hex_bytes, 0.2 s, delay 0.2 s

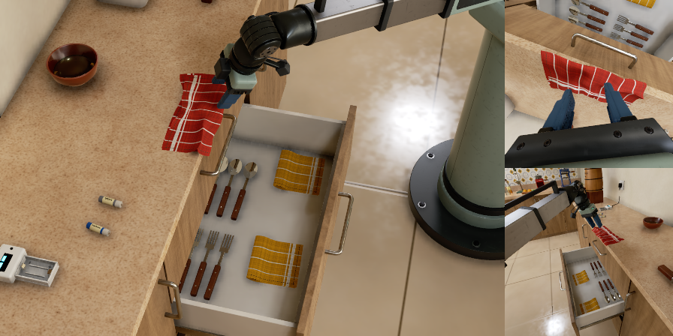R -81 1257 1213, -39 90 20, 20 29 -94, 50. Camera 1770, -1 78 62, 100 1 0

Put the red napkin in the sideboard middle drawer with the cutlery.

8568337FE8806E86BE76F
